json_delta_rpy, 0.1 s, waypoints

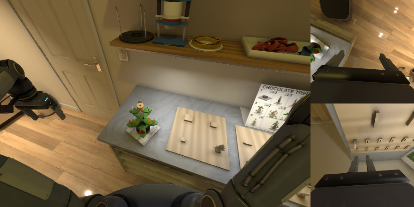R 172 -664 992, -18 -54 -82, 95 -32 0, 22. L 400 463 1163, 0 0 -100, 0 100 0, 110. Base. Camera 53 -2 1586, 70 -2 -71, -3 -100 0

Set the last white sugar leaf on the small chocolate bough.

{"right": {"position": {"x": -24.4, "y": -12.7, "z": -4.7}}, "left": {"position": {"x": 0.0, "y": 0.3, "z": -0.1}, "rotation": {"roll": 0.0, "pitch": -0.1, "yaw": 0.0}}, "base": {"forward": 0.0, "left": 0.1, "turn_left": 0.0}}
